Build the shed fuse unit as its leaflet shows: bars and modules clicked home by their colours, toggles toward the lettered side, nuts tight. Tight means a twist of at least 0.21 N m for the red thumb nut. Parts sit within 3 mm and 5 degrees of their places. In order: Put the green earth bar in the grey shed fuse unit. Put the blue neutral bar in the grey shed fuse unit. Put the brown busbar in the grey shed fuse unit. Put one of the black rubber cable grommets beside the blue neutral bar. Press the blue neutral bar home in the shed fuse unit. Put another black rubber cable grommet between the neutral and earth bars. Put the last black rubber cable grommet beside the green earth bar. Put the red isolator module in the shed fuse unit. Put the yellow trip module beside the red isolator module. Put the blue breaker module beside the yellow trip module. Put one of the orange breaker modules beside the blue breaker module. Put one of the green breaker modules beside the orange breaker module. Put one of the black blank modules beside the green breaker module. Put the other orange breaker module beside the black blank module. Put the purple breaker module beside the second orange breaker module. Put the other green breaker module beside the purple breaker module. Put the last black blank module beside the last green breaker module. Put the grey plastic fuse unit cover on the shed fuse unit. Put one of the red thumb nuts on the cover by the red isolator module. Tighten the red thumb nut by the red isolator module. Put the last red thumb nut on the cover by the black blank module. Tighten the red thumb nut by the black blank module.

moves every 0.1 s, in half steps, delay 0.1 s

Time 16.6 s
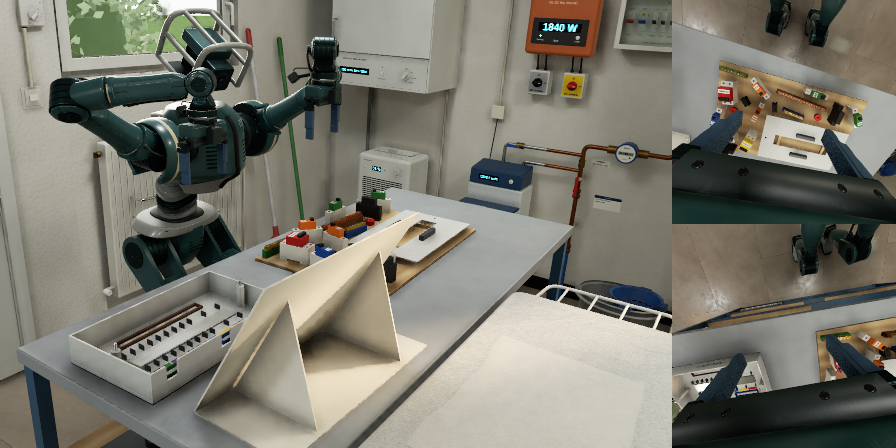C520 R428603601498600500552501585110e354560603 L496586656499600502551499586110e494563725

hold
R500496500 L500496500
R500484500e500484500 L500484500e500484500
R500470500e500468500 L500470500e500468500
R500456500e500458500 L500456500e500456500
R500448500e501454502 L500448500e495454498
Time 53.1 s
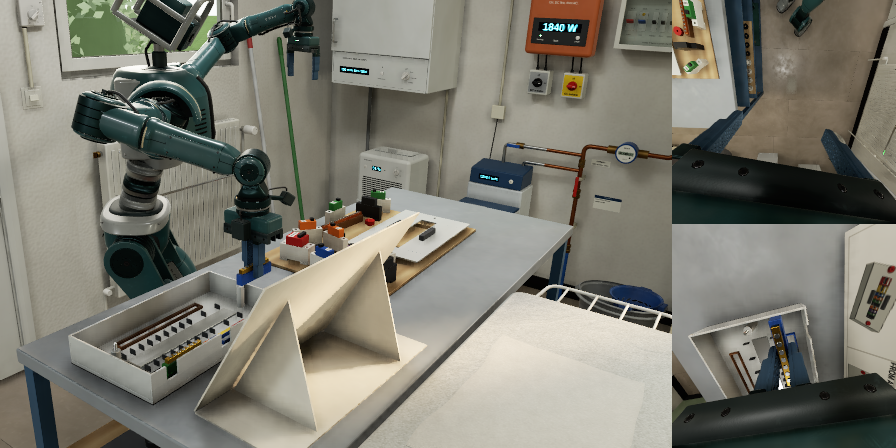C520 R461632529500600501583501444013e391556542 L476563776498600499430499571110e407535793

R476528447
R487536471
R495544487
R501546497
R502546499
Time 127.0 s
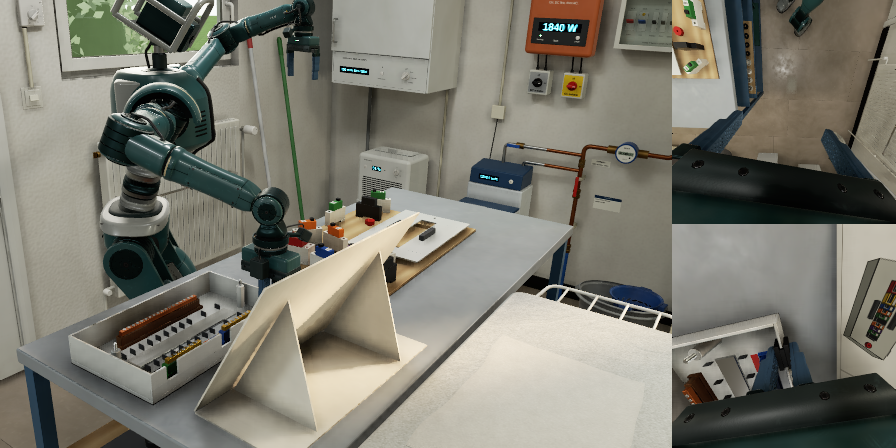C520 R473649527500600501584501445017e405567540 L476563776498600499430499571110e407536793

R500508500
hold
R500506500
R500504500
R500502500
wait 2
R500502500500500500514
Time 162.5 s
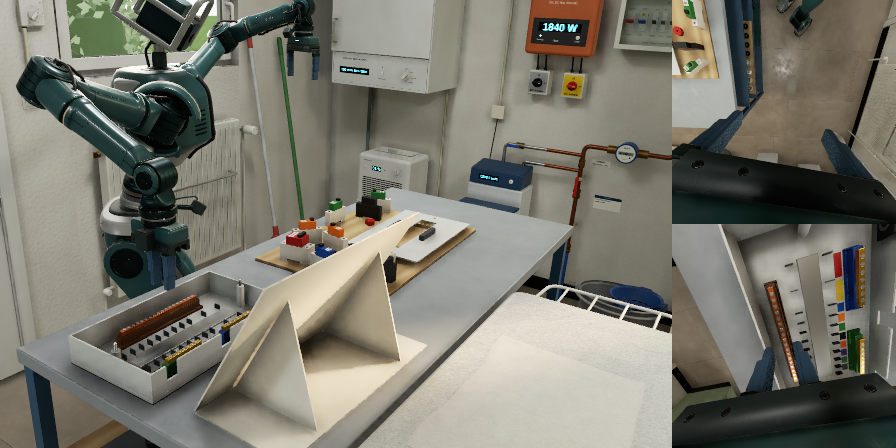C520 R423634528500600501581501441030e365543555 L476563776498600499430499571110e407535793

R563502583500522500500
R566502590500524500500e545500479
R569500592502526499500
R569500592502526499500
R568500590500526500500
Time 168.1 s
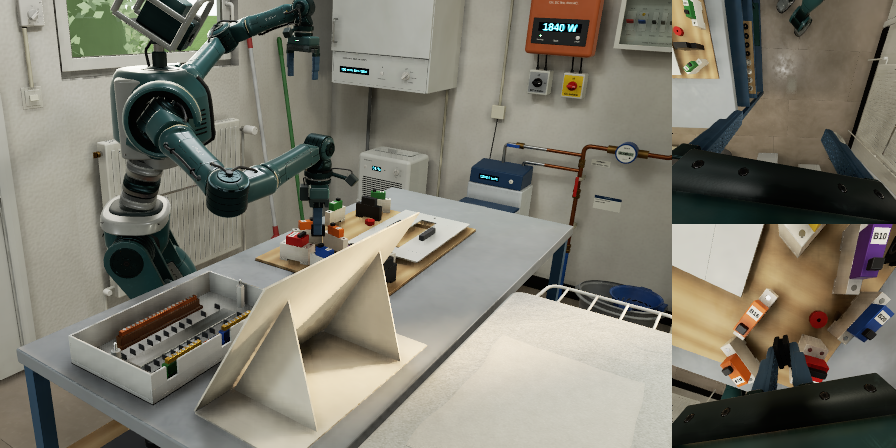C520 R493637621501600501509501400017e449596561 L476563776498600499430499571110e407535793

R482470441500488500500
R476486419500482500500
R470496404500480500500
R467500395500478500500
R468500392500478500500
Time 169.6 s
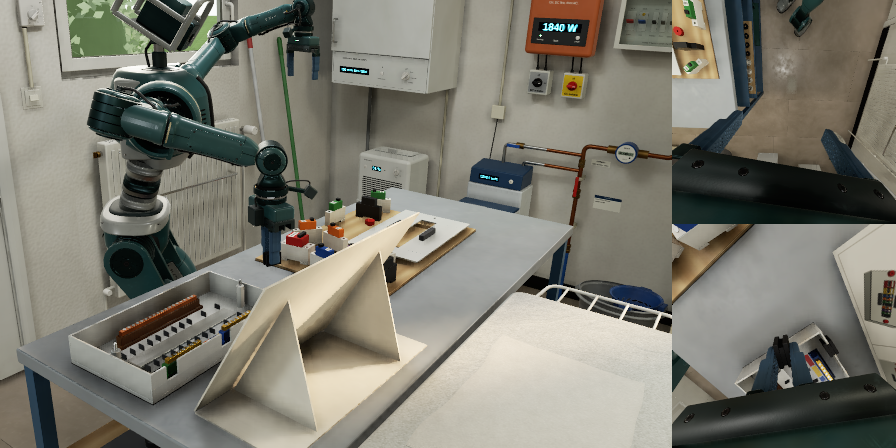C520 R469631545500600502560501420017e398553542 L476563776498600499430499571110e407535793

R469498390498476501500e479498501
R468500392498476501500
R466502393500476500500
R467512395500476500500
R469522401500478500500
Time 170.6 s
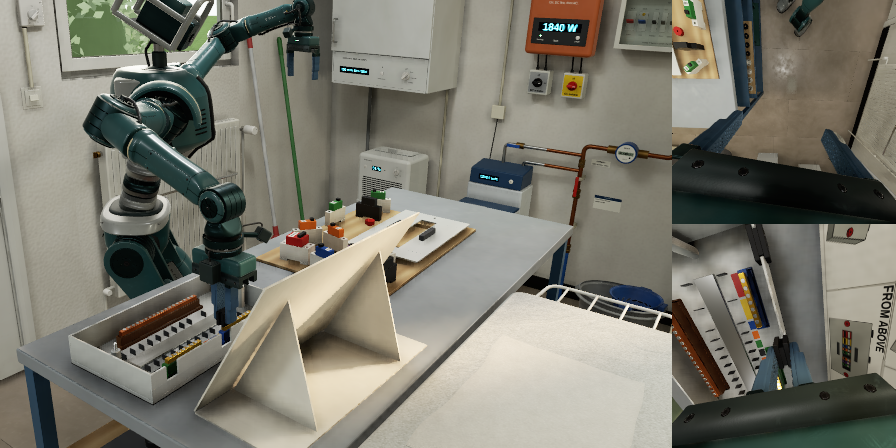C520 R455640499499600502584501445017e400559541 L476563776498600499430499571110e407535793

R500504500
hold
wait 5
R501502502
R501504502
R501506502
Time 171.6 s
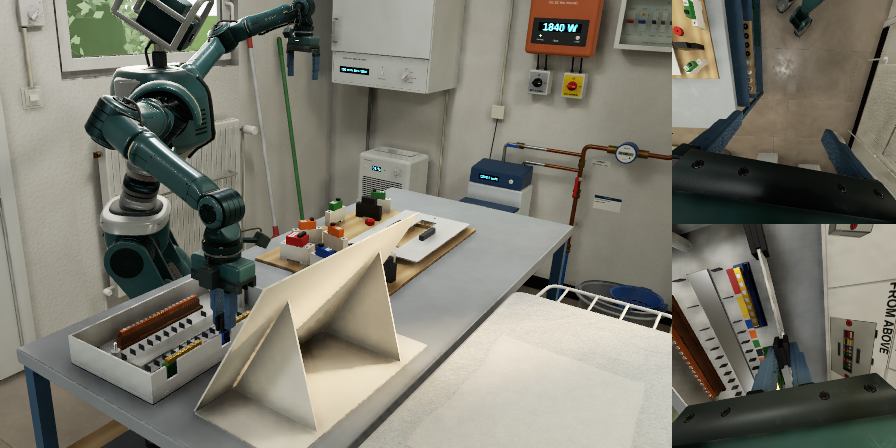C520 R455641499500600501584501445017e400559541 L476563776498600499430499571110e407535793

hold
R500504500
R500506500
R500508500
R500508500
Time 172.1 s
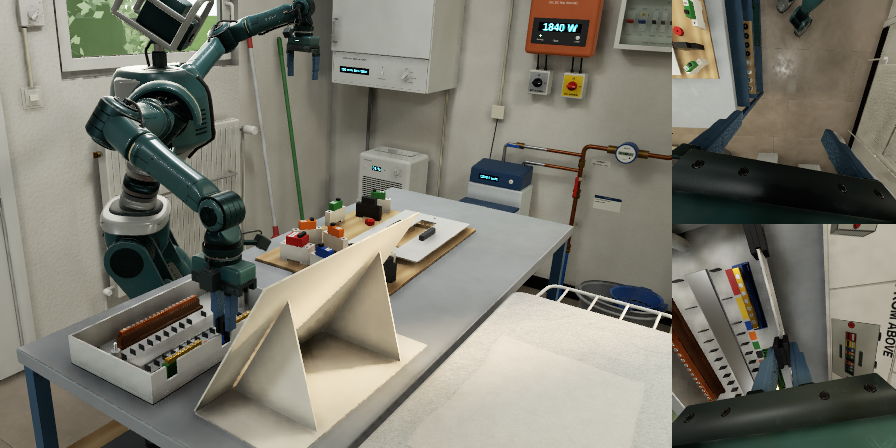C520 R455642499499600501584501445017e400560541 L476563776498600499430499571110e407535793

R501510502
hold
R501504502
hold
hold
hold
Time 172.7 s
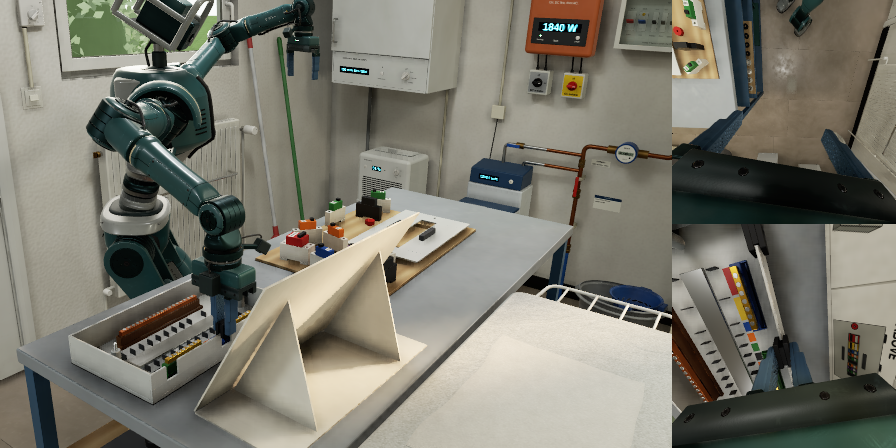C520 R455644499499600501584501445017e401560541 L476563776498600499430499571110e407535793

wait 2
R500504500
R500506500
R500512500
R500516500
R500518500
R503518501
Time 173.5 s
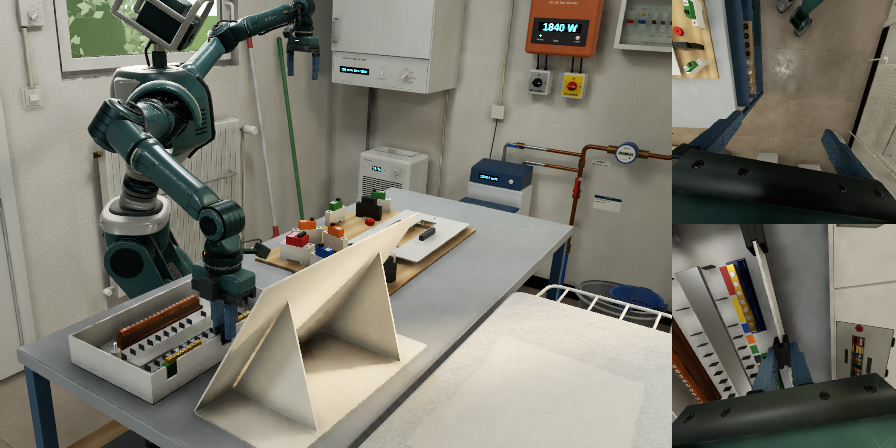C520 R455647499499600501584501445017e402561540 L476563776498600499430499571110e407535793

R501516502
R501514502
R502512499
R502512499
R502512499500498500500
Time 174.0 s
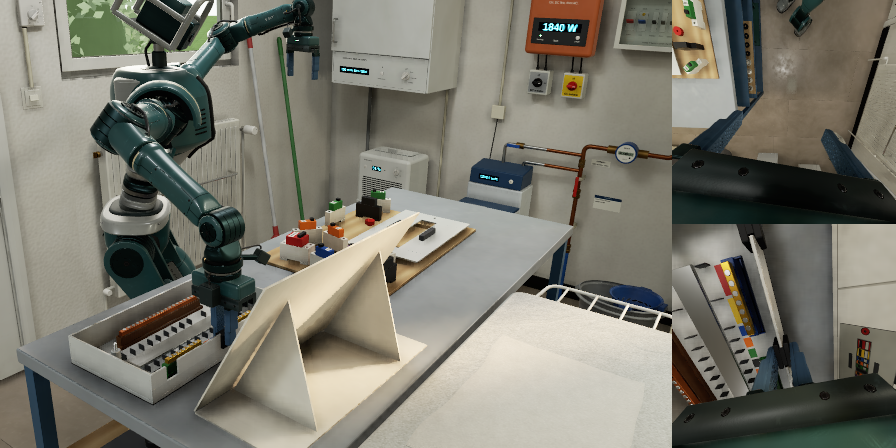C520 R455649499500600502583501445017e403562540 L475563776498600499430500571110e407535793

R503514501
hold
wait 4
R500510500
R500506500
R500504500
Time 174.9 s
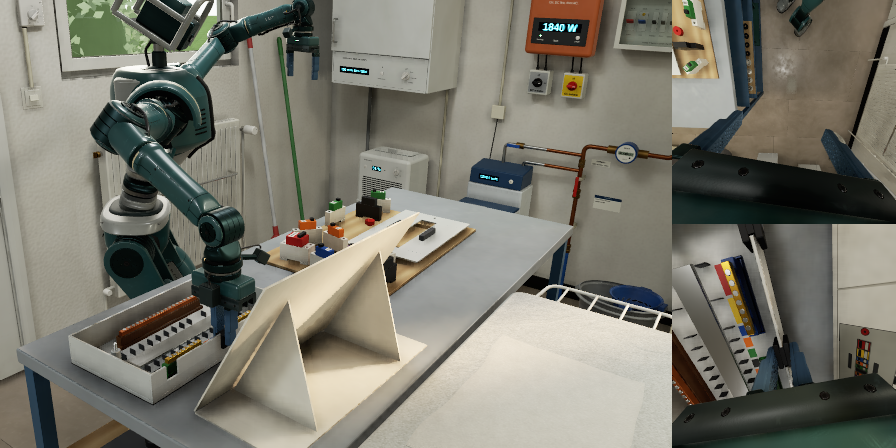C520 R455649499500600501584501446017e402562540 L476563776498600499430499571110e407535793

R500500500
hold
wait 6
R500500500500500500514
R500500500500500500511
hold
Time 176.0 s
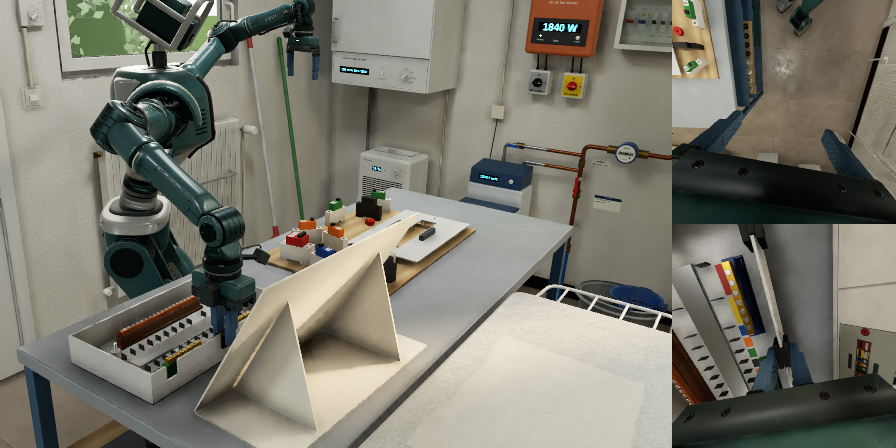C520 R455649499500600502584501446023e402562540 L476563776498600499430499571110e407535793

hold
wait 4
R500492500
R500484500
R499472503
R493466505e477490502
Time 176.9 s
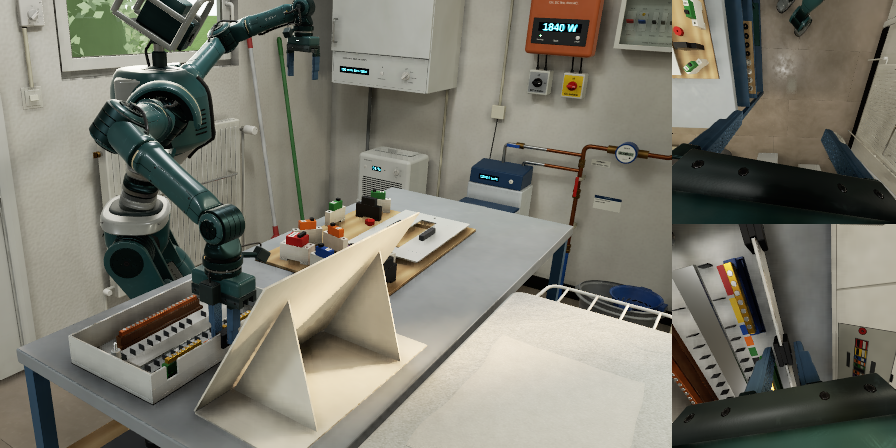C520 R455647499500600501584501446028e401560540 L476563776498600499430499571110e407535793

R478472515
R459484526
R438494540
R425498550
R418500555
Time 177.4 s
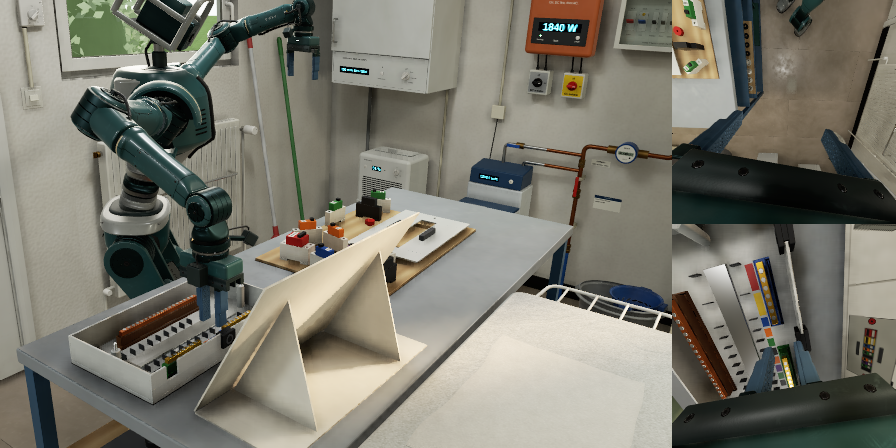C520 R445642506500600501584501446028e388552543 L476563776498600499430499571110e407535793

R414500554502502499503
R417500553
R425502550500500500495
R438508540
R454514530
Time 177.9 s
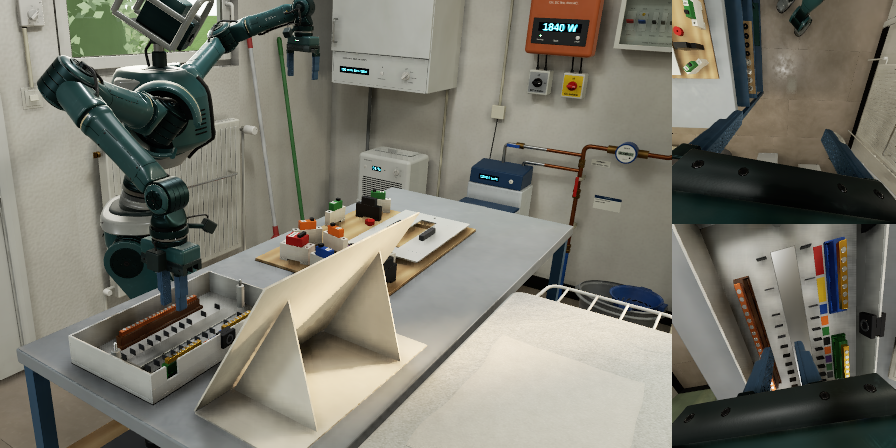C520 R424642520500600501584500445026e373541552 L476563776498600499430499571110e407535793

R474526516
R489536506e502518493
R498540501
R500536500
R498528501
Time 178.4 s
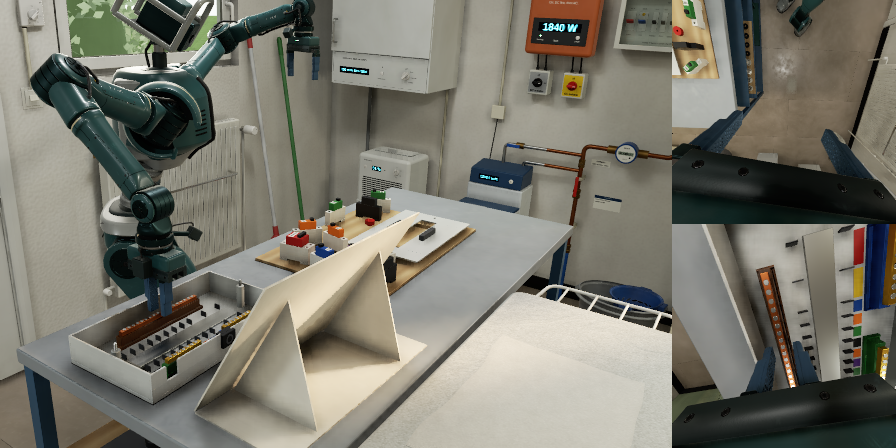C520 R419650523500600501584501445026e374544551 L476563776498600499430499571110e407535793

R500518500
hold
R500502500
hold
R500500500500500500481
hold
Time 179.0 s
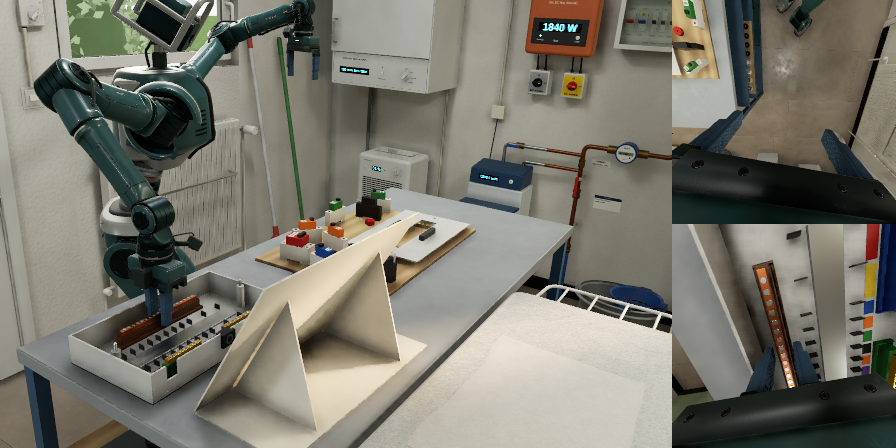C520 R419653523500600501584501445026e375545550 L476563776498600499430499572110e407535793

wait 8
R500498500
R500496500
hold
hold
hold
hold
hold
hold
hold
R500496500500500500514
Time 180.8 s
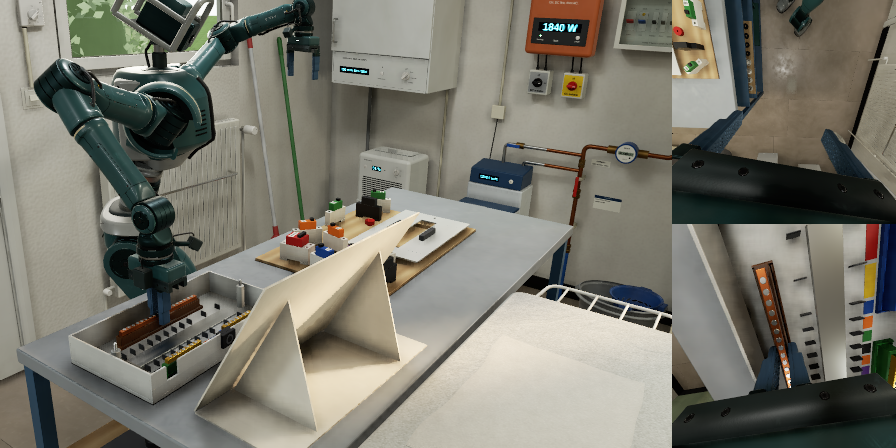C520 R419653523500600501584501445014e375545550 L476563776498600499430499571110e407535793

R500496500500500500513
hold
hold
hold
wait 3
R501492502
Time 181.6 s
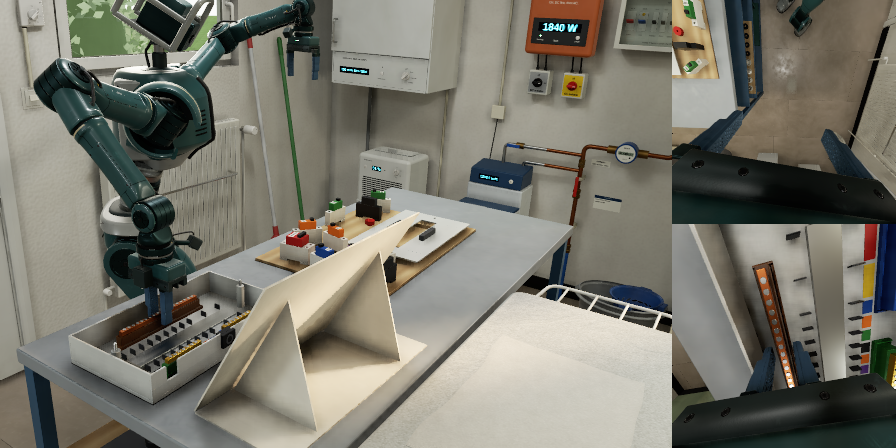C520 R419653523500600501584501445027e375545550 L476563776498600499430499571110e407535793

R501480502
R500462500
R500446500
R500438500
R503436503500502500500
